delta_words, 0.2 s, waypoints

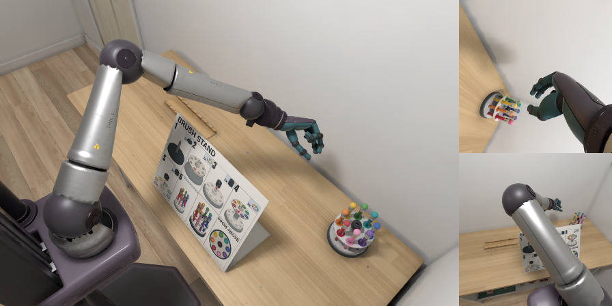R 247 756 597, 49 58 -65, 80 0 60, 22, tips 15 28 125, 24 65 125, 6 65 125, -10 40 66, -22 39 59. Base. Camera 1836, 0 79 62, 100 0 0

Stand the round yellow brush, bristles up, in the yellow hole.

done
